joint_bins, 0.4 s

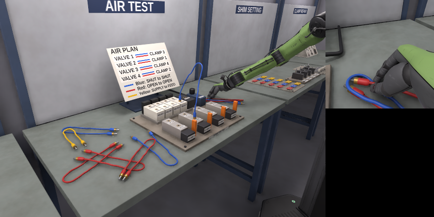R joints -23 54 95 -62 139, 375 -579 863, 52 -12 -84, -20 -98 2, 0, tips 20 39 125, 21 58 126, 6 33 91, -17 145 97. Torso joints 783. Base. Camera 1030 623 1361, -25 -88 -39, -96 27 0

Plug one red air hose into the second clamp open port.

111 140 141 126 148 0 128 128 128 128 128 128 128 128 128 128 128 128 128 128 128 128
